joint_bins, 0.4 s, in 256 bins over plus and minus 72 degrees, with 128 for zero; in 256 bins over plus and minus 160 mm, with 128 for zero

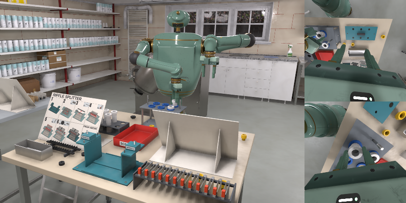R joints 81 5 -103 99 -131 93 -54, 336 38 189, 0 0 -100, 85 53 0, 41. L joints 111 57 -104 119 135 -106 69, 381 252 375, 0 0 -100, 42 91 0, 58. Torso joints 510. Base. Camera 2051 271 663, -94 -22 -27, -23 97 1

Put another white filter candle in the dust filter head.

126 128 127 127 127 126 128 81 128 128 128 128 128 128 128 134 128 128 128 128
